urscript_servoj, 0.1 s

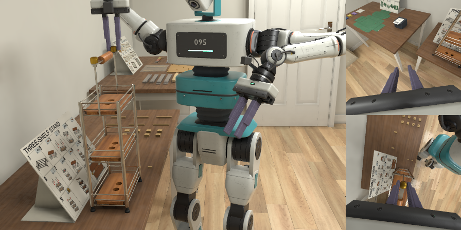R joints -13 133 47 107 -42 99 21, 336 -262 541, 0 0 -100, -40 92 0, 24. L joints 116 77 -118 133 69 -49 36, 472 233 325, 57 -29 -77, -46 -89 0, 32. Torso joints 400. Base. Camera 1500 557 729, -85 -43 -31, -44 90 -4
servoj([-0.2332, 2.3250, 0.8203, 1.8594, -0.7250, 1.7265, 0.3582]) # right
rq_move(207) # right
servoj([2.0160, 1.3418, -2.0597, 2.3130, 1.2128, -0.8609, 0.6365]) # left
rq_move(190) # left
set_torso([0.400])
set_base([0.000, 0.000, 0.0000])

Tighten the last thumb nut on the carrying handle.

servoj([-0.2253, 2.3297, 0.8106, 1.8608, -0.7199, 1.7220, 0.3946]) # right
rq_move(221) # right
set_base([0.000, 0.000, 0.0004])
